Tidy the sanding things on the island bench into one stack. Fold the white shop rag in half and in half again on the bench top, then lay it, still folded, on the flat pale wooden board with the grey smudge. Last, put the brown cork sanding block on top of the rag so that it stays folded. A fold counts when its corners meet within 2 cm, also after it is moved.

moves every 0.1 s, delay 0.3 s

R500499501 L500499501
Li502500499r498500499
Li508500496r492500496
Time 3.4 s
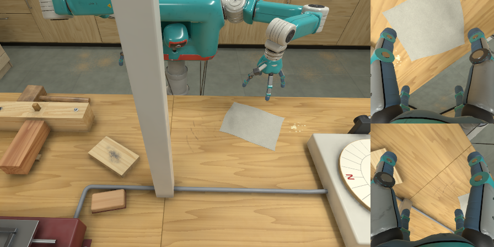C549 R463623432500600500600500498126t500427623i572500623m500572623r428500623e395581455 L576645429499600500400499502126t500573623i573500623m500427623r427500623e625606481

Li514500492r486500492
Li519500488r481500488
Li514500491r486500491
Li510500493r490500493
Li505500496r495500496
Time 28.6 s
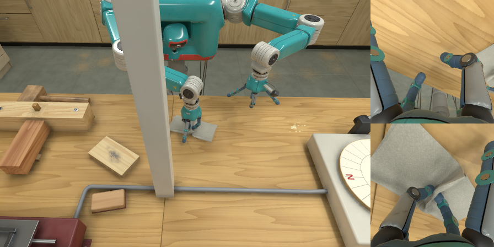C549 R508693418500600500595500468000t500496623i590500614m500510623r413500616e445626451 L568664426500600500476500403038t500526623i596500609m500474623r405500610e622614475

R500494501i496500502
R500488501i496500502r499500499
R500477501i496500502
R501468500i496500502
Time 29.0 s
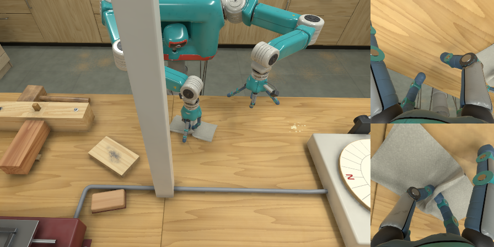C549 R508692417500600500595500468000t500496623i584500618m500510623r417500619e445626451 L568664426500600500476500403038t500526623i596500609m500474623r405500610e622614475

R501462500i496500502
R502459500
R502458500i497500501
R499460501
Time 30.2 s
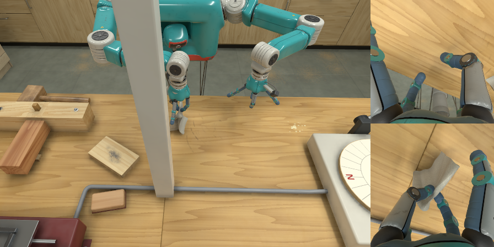C549 R495671422500600500595500468000t500496623i575500622m500510623r419500620e427614446 L568664426500600500476500403038t500526623i596500609m500474623r405500610e622615475

R477526509
R480523508
R484518506e485507503
R488513505
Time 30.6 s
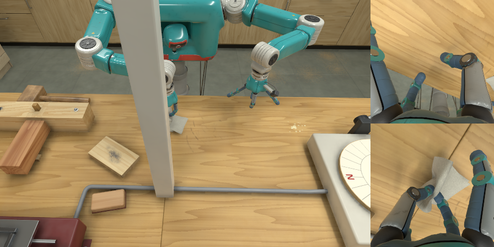C549 R483683426500600500595500468000t500496623i575500622m500510623r419500620e414621446 L568664426500600500476500403038t500526623i596500609m500474623r405500610e622615475

R494507503
hold
hold
hold
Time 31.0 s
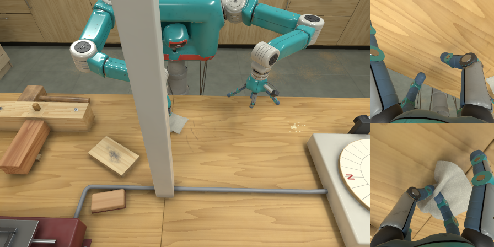C549 R477690428500600500595500468000t500496623i575500622m500510623r419500620e408625447 L568664426500600500476500403038t500526623i596500609m500474623r405500610e622614475

R499498501t500515491
R497498502t500507494i506500497m500486491
R495499502t500493498i512500494m500501497r491500494
R495499502t500484500i517500489m500511500r486500489
R495498502t500483500i513500491m500514501
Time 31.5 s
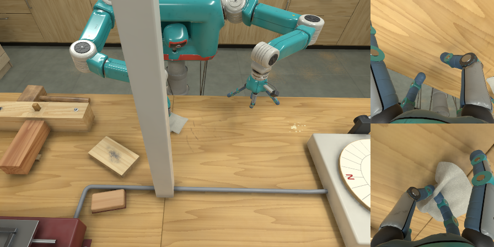C549 R476691428500600500595500468000t500496623i575500622m500510623r419500620e407626447 L568664426500600500476500403038t500526623i596500609m500474623r405500610e622614475

R496496503t500488501i510500492r492500494
R497493502t500495500m500505501
R498490502t500501500i504500497m500499500r495500496
R497487502t500506499i501500500m500493498r498500498
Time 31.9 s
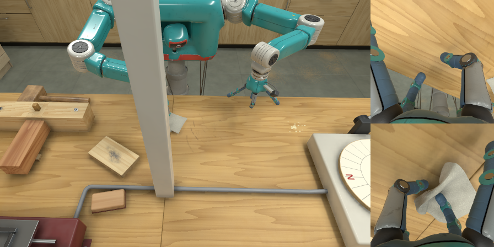C549 R474691429500600500595500468025t500480623i591500612m500519623r409500613e405626448 L568664426500600500476500403038t500526623i596500609m500474623r405500610e622614475

R496485502t500503500i501500500m500497500r498500498
R496485502t500503499i499500501m500495498r499500499
R497487502t500507497i497500503m500489495r501500500
R498492501t500499501i501500499m500502501r497500497
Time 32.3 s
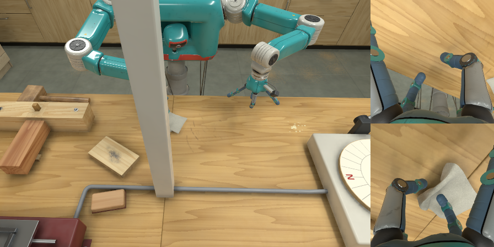C549 R473687430500600500595500468023t500482622i596500608m500518622r406500610e403624448 L568664426500600500476500403038t500526623i596500609m500474623r405500610e622614475

Rr497500497
Ri502500498r497500497
R500499501m500503501r497500497
R500500501
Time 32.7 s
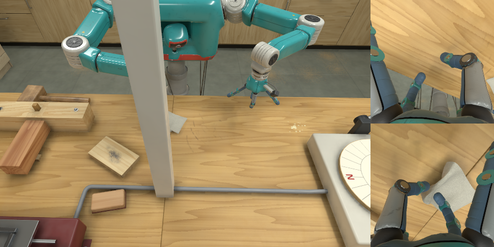C549 R472683430500600500595500468017t500484622i595500610m500514621r408500612e402621448 L568664426500600500476500403038t500526623i596500609m500474623r405500610e622614475

R500506502500502500500
R499514502500503500500
R499518502500504500500
R499517502500504500500
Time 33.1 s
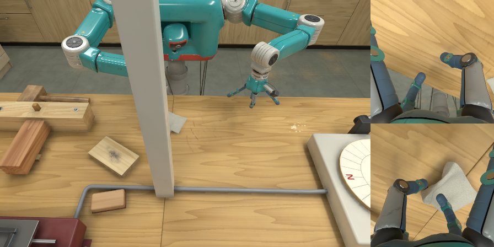C549 R472683430500600500595500468024t500481623i596500608m500519623r408500612e401621448 L568664426500600500476500403038t500526623i596500609m500474623r405500610e622614475

R500513502
R500509502
R500504502
hold
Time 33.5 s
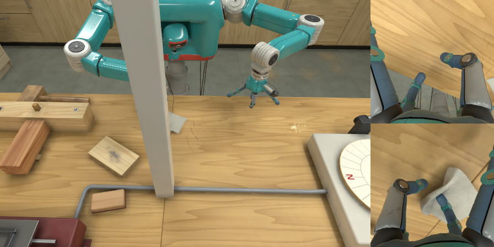C549 R471691431500600500593500463024t500481623i596500608m500519623r408500612e402625448 L568664426500600500476500403038t500526623i596500609m500474623r405500610e622614475

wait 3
R500500501m500501501
R500501501
hold
R500502501
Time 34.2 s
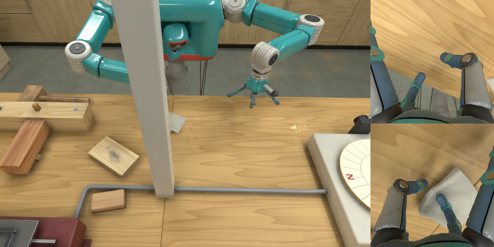C549 R471693431500600500593500463024t500481623i596500608m500518623r408500612e402627449 L568664426500600500476500403038t500526623i596500609m500474623r405500610e622614475

hold
Rm500502502
Rt500506500m500497501r496500496
hold
Rt500506500m500496501
Rt500506500m500497501
R499502501t500506500m500497501
Rt500506500m500497501
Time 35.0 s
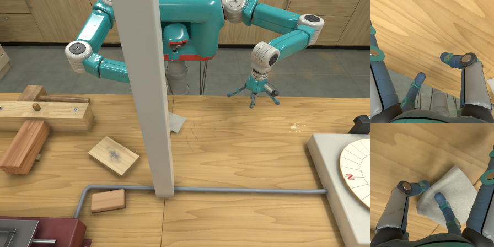C549 R472693431500600500593499463016t500485624i596500608m500515622r408500612e402627449 L568664426500600500476500403038t500526623i596500609m500474623r405500610e622614475

Rt500506499m500497501
Rt500506499m500502501
R498503501t500507499
Rt500507499
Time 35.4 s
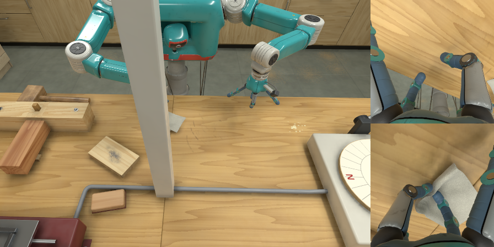C549 R472693431500600500593499463004t500492624i596500608m500510622r408500612e402627449 L568664426500600500476500403038t500526623i596500609m500474623r405500610e622614475

R499502501t500504497m500496499
Rt500509493i496500503m500487494r498500498
Rt500514490i495500504m500480489r501500501
Rt500515490i495500504m500480488r503500503
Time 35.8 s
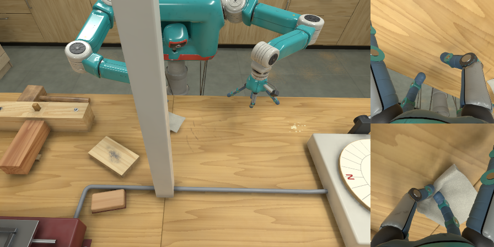C549 R471693431500600500593500463003t500496625i596500608m500511623r408500612e402627449 L568664426500600500476500403038t500526623i596500609m500474623r405500610e622614475

Ri495500504r504500503
Ri495500504r504500503
Ri494500504r504500503
Ri494500504
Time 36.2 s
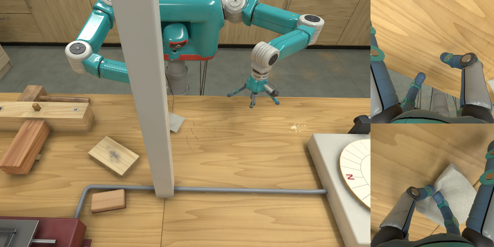C549 R472693431500600500593500463000t500496623i592500612m500510622r410500614e402627449 L568664426500600500476500403038t500526623i596500609m500474623r405500610e622614475

Ri494500504
R500496500i494500503
R501490500i494500503
R502481500i495500503m500481489
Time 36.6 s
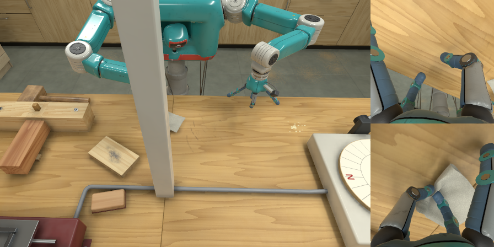C549 R472693431500600500593500463000t500496623i586500616m500510622r414500617e402627449 L568664426500600500476500403038t500526623i596500609m500474623r405500610e622614475

R503470499i495500502
R503461496500501499500
R501457490499502499500
R496458481498502499500
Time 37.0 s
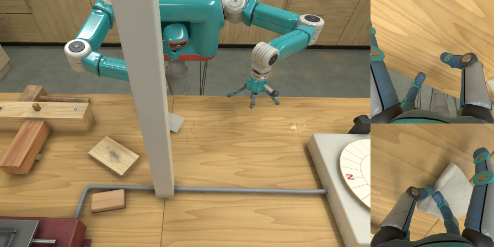C549 R472689431500600500593500463000t500496623i579500620m500509622r415500618e402625448 L568664426500600500476500403038t500526623i596500609m500474623r405500610e622614475

R490464472498503499500
R486472465497503498500
R482479460497504498500
R481484458497504498500
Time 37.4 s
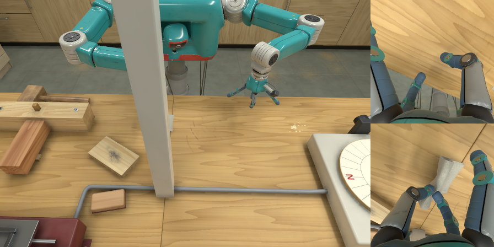C549 R471671424501600498592498461000t500496624i575500622m500509622r415500618e402616447 L568664426500600500476500403038t500526623i596500609m500474623r405500610e622614475

R481488458497504498500
R482490457496504498500e503493499
R482492456496503498500
R483494456496503498500
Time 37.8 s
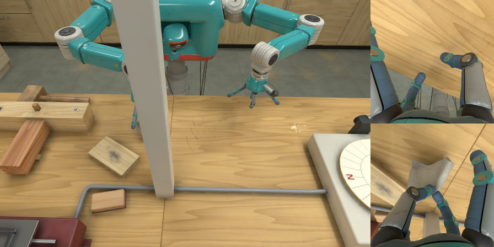C549 R464663407504600495589494455000t500496624i575500622m500509622r415500618e399612448 L568664426500600500476500403038t500526623i596500609m500474623r405500610e622614475

R484497456497504498500
R485499458497504498500
R486499463496504498500
R488499469496504498500
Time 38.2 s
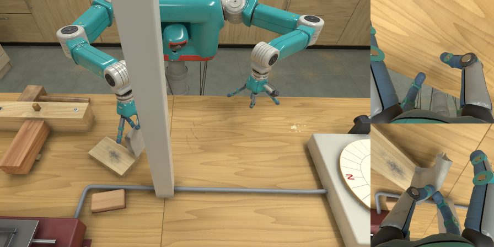C549 R456660388507599489587489451000t500496624i575500622m500509622r415500618e402610447 L568664426500600500476500403038t500526623i596500609m500474623r405500610e622615475

R491499476497503499500
R495499484498502499500
R498498493
hold
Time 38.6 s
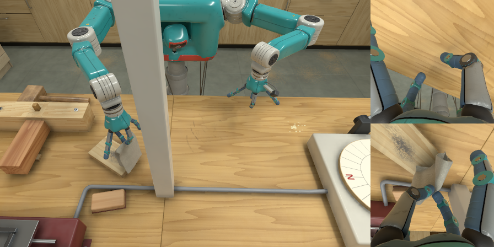C549 R451660372509598485583484447000t500496624i575500622m500509622r415500618e412611446 L568664426500600500476500403038t500526623i596500609m500474623r405500610e622615475

hold
hold
hold
hold
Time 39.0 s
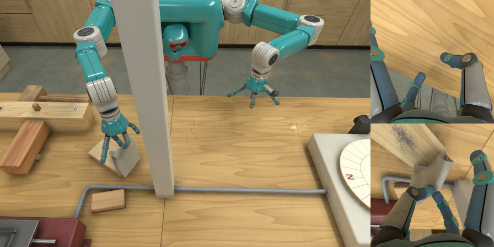C549 R450660369510598484583483446000t500496624i575500622m500509622r415500618e417611445 L568664426500600500476500403038t500526623i596500609m500474623r405500610e622615475

hold
R500498502
hold
hold
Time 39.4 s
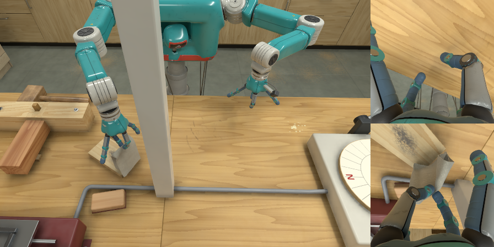C549 R450660369510598484583483446000t500496624i575500622m500509622r415500618e417611445 L568664426500600500476500403038t500526623i596500609m500474623r405500610e622615475

hold
hold
hold
hold
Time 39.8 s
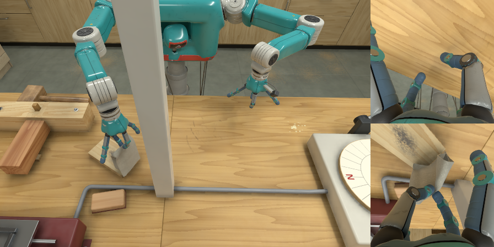C549 R450660369510598484583483446000t500496624i575500622m500509622r415500618e417611445 L568664426500600500476500403038t500526623i596500609m500474623r405500610e622615475

R493503506
R485509511
R478517514
R476523516e462510506
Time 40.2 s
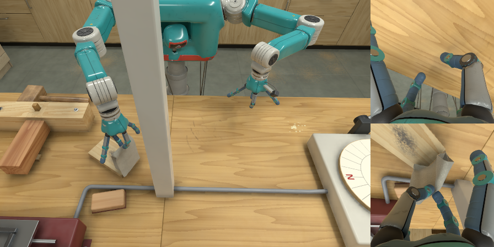C549 R450660370510598484583483446000t500496624i575500622m500509622r415500618e417611445 L568664426500600500476500403038t500526623i596500609m500474623r405500610e622615475

R476526517502500501500
R476526517505500503500
R476527516506499504500
R476525515506499504500
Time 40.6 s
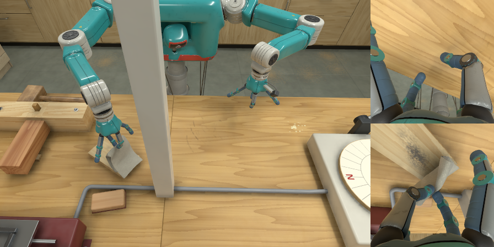C549 R440669375509598484583483446000t500496624i575500622m500509622r415500618e402615447 L568664426500600500476500403038t500526623i596500609m500474623r405500610e622615475

R478522514506500503500
R481519513506500503500
R486514511506500503500
R489510508505500503500
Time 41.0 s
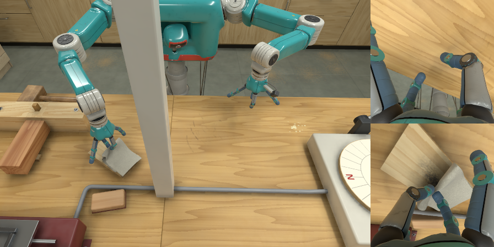C549 R430681382504600492584492446000t500496624i575500622m500509622r415500618e394620450 L568664426500600500476500403038t500526623i596500609m500474623r405500610e622615475

R495504504
hold
hold
hold
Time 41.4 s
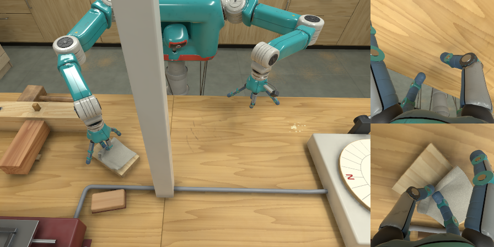C549 R424687386500600500584499445000t500496624i575500622m500509622r415500618e392623451 L568664426500600500476500403038t500526623i596500609m500474623r405500610e622615475

R498500502t500512492i502500499m500484490r499500499
R496500503t500501496i510500495m500495496r496500497
R495499503t500488499i517500490m500508500r493500495
R496499503t500484500m500514502r492500494
R496497503t500485501i510500493m500515503
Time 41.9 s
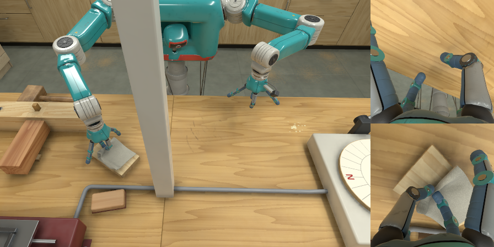C549 R424687386500600500584500446000t500495624i575500621m500509622r415500618e392623451 L568664426500600500476500403038t500526623i596500609m500474623r405500610e622615475

R497496503t500492501i506500495m500509502
R498493503t500498500i504500497r497500497
R499490502t500497500i503500498m500504500r497500497
R499486501t500489500m500512500r496500497
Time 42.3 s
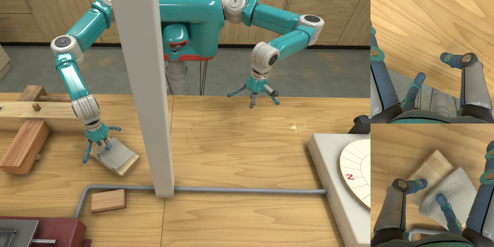C549 R422687387500600500584500446028t500479623i592500612m500520623r410500614e390623452 L568664426500600500476500403038t500526623i596500609m500474623r405500610e622615475

R500483501t500486500i501500499m500514500r496500497
R501477500t500489500r497500497
R502471499r497500497
R503470498r496500497
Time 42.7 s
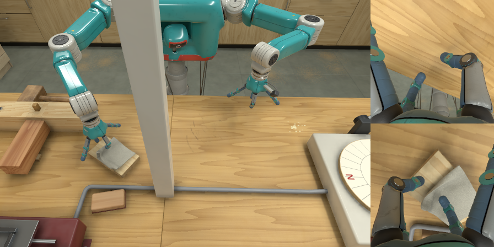C549 R422683388500600500584500446043t500471623i596500609m500528623r409500613e388621452 L568664426500600500476500403038t500526623i596500609m500474623r405500610e622615475

R503472497
R504477497
R504482497e506488498
R502489499
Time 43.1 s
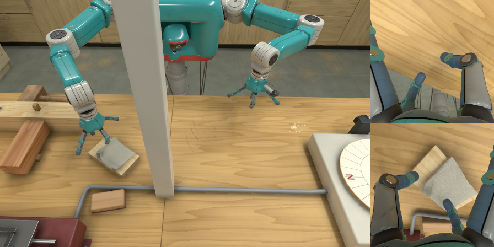C549 R422672387500600500584500446059t500464623i596500608m500536623r405500609e388616452 L568664426500600500476500403038t500526623i596500609m500474623r405500610e622615475

hold
hold
hold
R501505502t500505500m500495500
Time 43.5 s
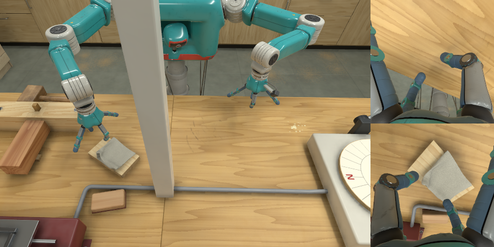C549 R424666385500600500584500446060t500463623i596500608m500536623r404500608e390612451 L568664426500600500476500403038t500526623i596500609m500474623r405500610e622614475

R501511503t500512500m500488500
R501515504t500512500m500487500
R501517503t500513500m500487500
R501519504t500504499i499500501m500495498r501500500
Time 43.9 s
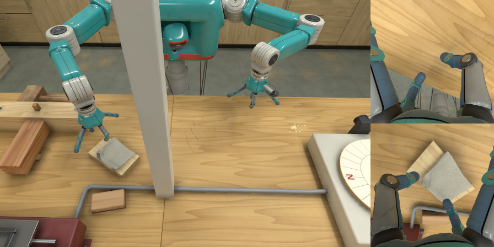C549 R424667386500600500584500446058t500464623i596500608m500536623r404500608e390612451 L568664426500600500476500403038t500526623i596500609m500474623r405500610e622614475

R501519504t500508497i497500503m500488496r503500503
R501519503t500502499i500500501m500496499r499500500
R500519502500500501500t500507498i498500502m500491497r502500502
R500518502t500509496i496500503m500487494r504500503
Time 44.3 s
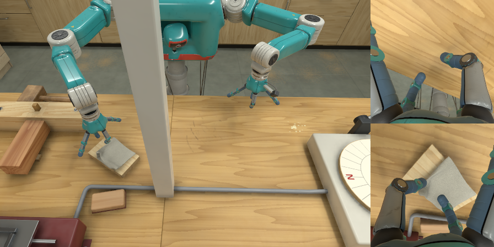C549 R424676387500600500584500446029t500479623i596500608m500521623r405500609e390616451 L568664426500600500476500403038t500526623i596500609m500474623r405500610e622614475

R500516501t500499501i501500499m500501501r499500499
R500511501t500501500i501500499m500498500r498500498
R500507501t500494504i503500497m500509505
R500503501t500496502i502500498r497500497
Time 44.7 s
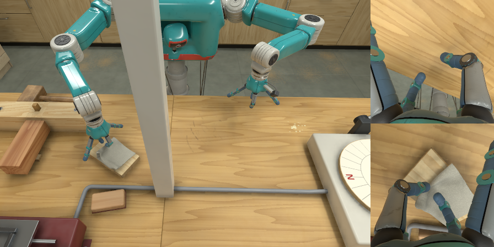C549 R424684388499600500584501445009t500488619i593500612m500510618r409500613e390621451 L568664426500600500476500403038t500526623i596500609m500474623r405500610e622614475

Rr498500498
Rm500504501r498500498
Rm500505501
hold
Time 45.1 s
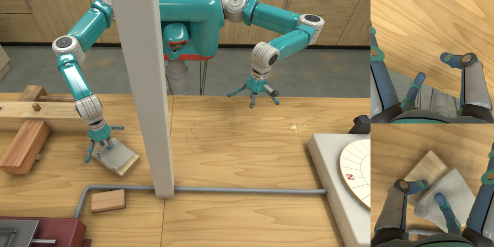C549 R424687388499600500584500446021t500482623i596500609m500515622r409500613e391623451 L568664426500600500476500403038t500526623i596500609m500474623r405500610e622614475

R500500501m500505502
R500501501
R500502501
hold
Rm500505502
R499502501t500504500m500500502r494500495
Rt500505500m500498501
R499502501t500505500m500498501
Rt500505500m500497501r497500497
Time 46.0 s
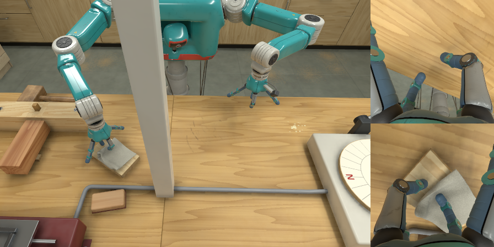C549 R425687388500600500584500446022t500481623i596500609m500517622r410500614e391623452 L568664426500600500476500403038t500526623i596500609m500474623r405500610e622614475

Rt500505500m500497501
Rt500505500
Rt500505500m500498501
Rt500505500m500498501
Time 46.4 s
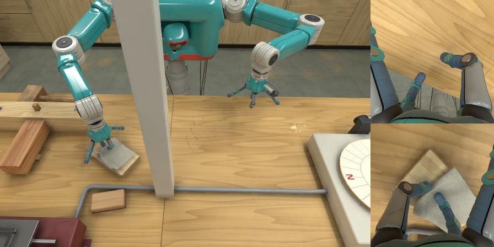C549 R425687387500600500584500446012t500488623i596500609m500513622r405500610e391624451 L568664426500600500476500403038t500526623i596500609m500474623r405500610e622614475

R499503502t500505500m500497501
Rt500506499m500502501
Rt500504498m500498499
R499503501t500509495i497500502m500490495r498500499
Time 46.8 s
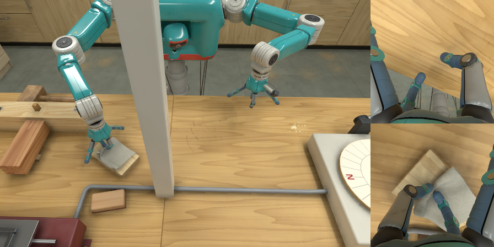C549 R425687387500600500584500446005t500492624i596500609m500511622r407500611e391623451 L568664426500600500476500403038t500526623i596500609m500474623r405500610e622614475

Rt500513492i495500504m500483491r501500501
Rt500514491i495500504m500481489r504500503
Ri495500504r506500504
Ri495500504r505500504
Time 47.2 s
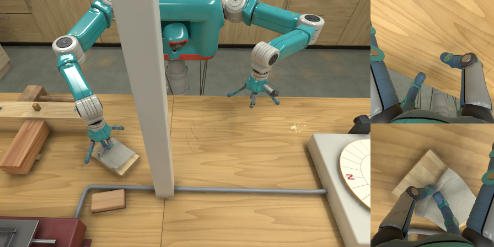C549 R425687387500600499584500446001t500496623i595500609m500510622r407500611e391623451 L568664426500600500476500403038t500526623i596500609m500474623r405500610e622614475

Ri494500504r506500504
Ri494500504r506500504
Ri494500504
R500498500500500500500i494500503r504500502
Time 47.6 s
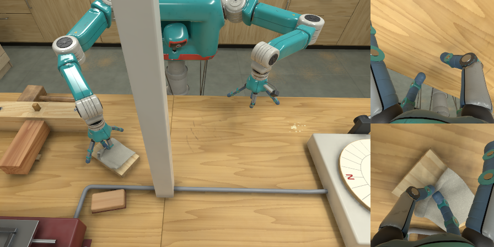C549 R425687387500600500584500446000t500496623i589500614m500510622r412500615e391624451 L568664426500600500476500403038t500526623i596500609m500474623r405500610e622614475

R500493499i494500503r503500502
R501487498501500500500i494500503r503500502
R503476497r503500501
R506467495500500500500i496500502r501500500
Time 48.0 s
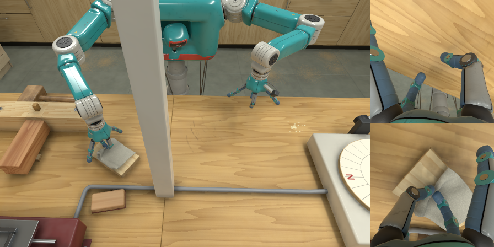C549 R425687387500600500584500446000t500496623i581500619m500509622r418500619e391623451 L568664426500600500476500403038t500526623i596500609m500474623r405500610e622614475

R509462492498500498500r501500500
R513462491497500497500r503500501
R517462490496500496500
R519464488495500496500r503500501
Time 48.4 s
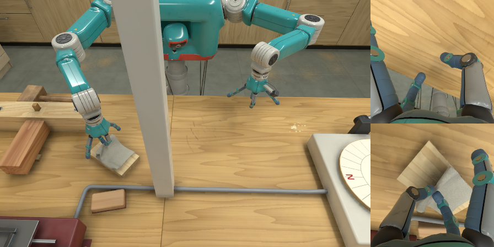C549 R426677385500600500584500446000t500496623i576500621m500509622r421500620e393619450 L568664426500600500476500403038t500526623i596500609m500474623r405500610e622614475

R522468486495500495500
R526473484496500495500
R527481484496500495500
R526487485495500496500
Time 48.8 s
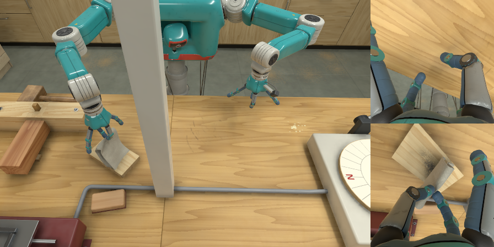C549 R434661380506600494584492446000t500496623i575500622m500509622r424500621e397612448 L568664426500600500476500403038t500526623i596500609m500474623r405500610e622614475

R520493488496500497500
R515496491497500497500
R508498495498500498500
hold
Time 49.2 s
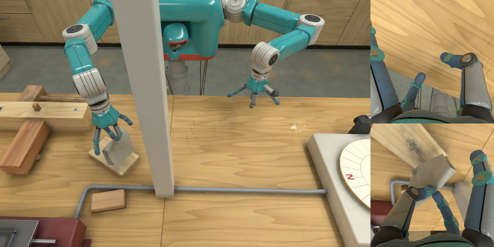C549 R445654373513598488583483447000t500496623i575500622m500509622r425500622e408609446 L568664426500600500476500403038t500526623i596500609m500474623r405500610e622614475

R500499501499500500500
hold
hold
hold
